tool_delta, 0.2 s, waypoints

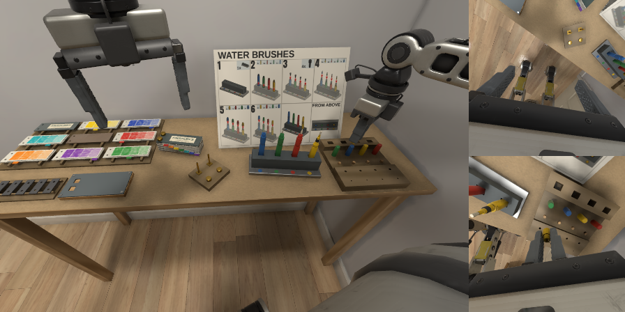R 323 323 398, 0 100 0, 77 0 64, 13. L -135 155 256, 0 100 0, 91 0 41, 110. Camera 447, 0 71 71, 100 0 0

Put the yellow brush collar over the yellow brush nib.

R512486483500500483487 L500500500500500500500
